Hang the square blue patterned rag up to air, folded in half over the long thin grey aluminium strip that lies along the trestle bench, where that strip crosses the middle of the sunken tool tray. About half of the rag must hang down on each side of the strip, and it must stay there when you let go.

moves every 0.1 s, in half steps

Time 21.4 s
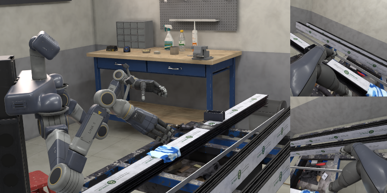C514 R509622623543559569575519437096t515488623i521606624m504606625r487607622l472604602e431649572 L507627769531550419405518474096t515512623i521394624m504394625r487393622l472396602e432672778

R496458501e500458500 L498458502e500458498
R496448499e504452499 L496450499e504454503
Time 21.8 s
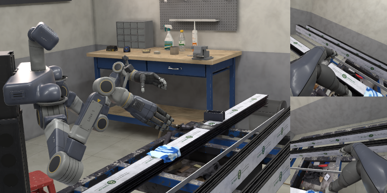C514 R509611623543559568575519437096t515488623i521606624m504606625r487607622l472604602e431639572 L507616769531550419405518474096t515512623i521394624m504394625r487393622l472396602e432662778

R498458500e500460500 L498458500e500460500
R498458502e500460500 L498458502e502460500
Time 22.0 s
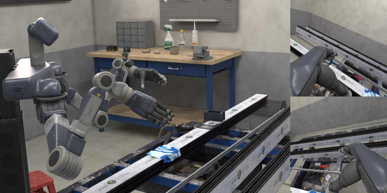C514 R509606623543559568575519437096t515488623i521606624m504606625r487607622l472604602e431634572 L507612769531550419405518474096t515512623i521394624m504394625r487393622l472396602e432658778

R498460502e500462500 L498460502e500460500
R498458500e502460500 L498458500e500460500
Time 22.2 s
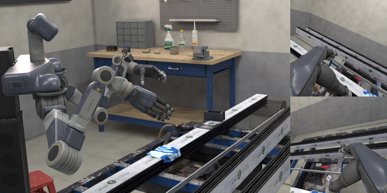C514 R509602623543559568575519437096t515488623i521606624m504606625r487607622l472604602e431629572 L507607769531550419405518474096t515512623i521394624m504394625r487393622l472396602e432653778

R498460500e502462500 L498460500e500460498
R498462502e500462502 L498462500e500462498
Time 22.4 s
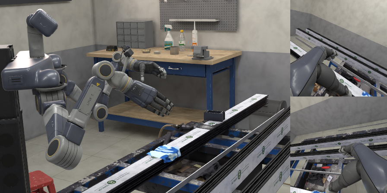C514 R509597623543559568575519437096t515488623i521606624m504606625r487607622l472604602e431625572 L507603769531550419405518474096t515512623i521394624m504394625r487393622l472396602e432649778

R496468501e495468503 L498470502e497466495
R496482499e495482503 L496482501e495478495
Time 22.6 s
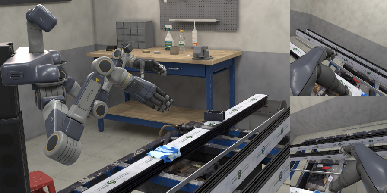C514 R509594623543559568575519437096t515488623i521606624m504606625r487607622l472604602e431621572 L507600769531550419405518474096t515512623i521394624m504394625r487393622l472396602e432645778

hold
L498498500
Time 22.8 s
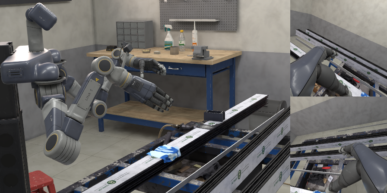C514 R509594623543559568575519437096t515488623i521606624m504606625r487607622l472604602e430621572 L507600769531550419405518474096t515512623i521394624m504394625r487393622l472396602e431644777

hold
hold
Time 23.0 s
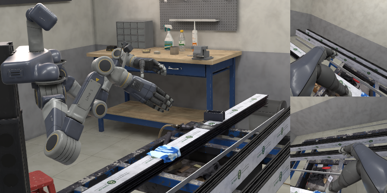C514 R509594623543559568575519437096t515488623i521606624m504606625r487607622l472604602e430621572 L507600769531550419405518474096t515512623i521394624m504394625r487393622l472396602e432644777

hold
R496506512494500497500t500508501i500492501m500492500r500492500l500494503
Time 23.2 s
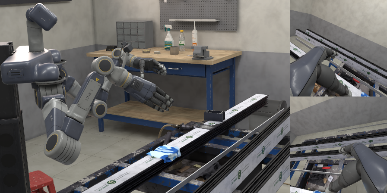C514 R509595623543559568575518436096t515488623i521605624m504606625r487607622l472604602e430621572 L507600769531550419405518474096t515512623i521394624m504394625r487393622l472396602e432644777

R493516527489498494500t500512501i500488501m500488500r500488500l500491505
R490530547481496491500t500512501i500487501m500488500r500488500
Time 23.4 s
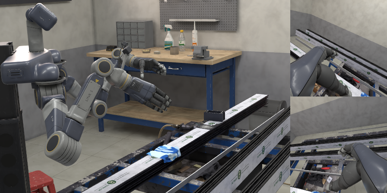C514 R508597627544562565576513436084t515497624i521596626m504597625r488597622l472598606e431622573 L507600769531550419405518474096t515512623i521394624m504394625r487393622l472396602e432644777

R488542561474496488500t500512500i500489500m500488500r500488500l501494503
R487548569468496485500t500512500i500489500m500488500r500488500l501492503e516506511
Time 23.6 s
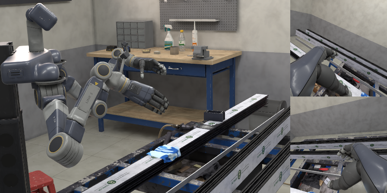C514 R507603634546566559577502437071t515503624i521589626m504591625r488591622l472595607e432623574 L507600769531550419405518474096t515512623i521394624m504394625r487393622l472396602e432644777

R486550575466496484500t500513500i500489500m500488500r500488500l501490502e525498508
R486550575468494487500t500505500i500499500m500499500r500495500e538496514
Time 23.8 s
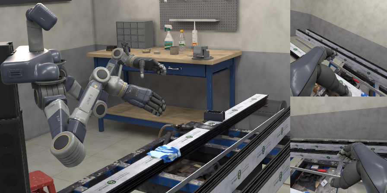C514 R506609642549571550578489439056t515511624i521582626m504583625r488583622l473587609e434623575 L507600769531550419405518474096t515512623i521394624m504394625r487393622l472396602e432644777

R486552575468494487500t501514499i500494500m500497500r500495500l500493500e551496521
R486552575468496485500t500499500i500500499m500499500e564492529
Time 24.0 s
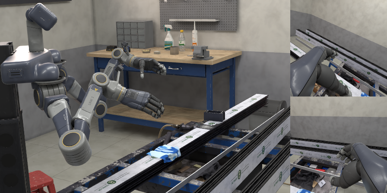C514 R505615650552574543579478443051t515516624i521582626m504584625r488582622l473583609e440623577 L507600769531550419405518474096t515512623i521394624m504394625r487393622l472396602e432644777

R486550575468494485500t500510499i500492499m500494499e573488538
R486552575466494484500t499497500i500499500m500497500e581488552
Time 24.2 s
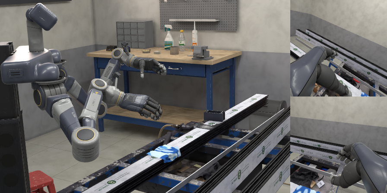C514 R504621658556576534578466448047t515518624i521579625m504581625r488580622l473582609e448622581 L507600769531550419405518474096t515512623i521394624m504394625r487393622l472396602e432644777

R486552573466496484500t500507499i500496500e586490567
R486552573468496485500t500496500i500501500m500499500e584494579
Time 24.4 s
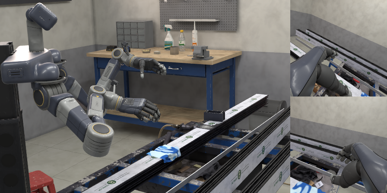C514 R502627666560576526577455454045t515519624i521578625m504580625r488580622l473582609e457621589 L507600769531550419405518474096t515512623i521394624m504394625r487393622l472396602e432644777

R486554575468494485500i500501500e576498590
R486554575466494484500t500495501e565504598
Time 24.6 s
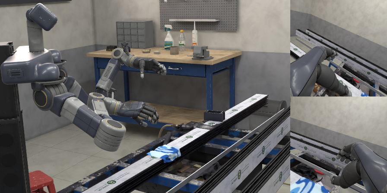C514 R501633674564575517575445463048t515516624i521579625m504579625r488580622l473582609e466620598 L507600769531550419405518474096t515512623i521394624m504394625r487393622l472396602e432644777

R484554574466494484500e552510604
R484554574468494487500e521542597
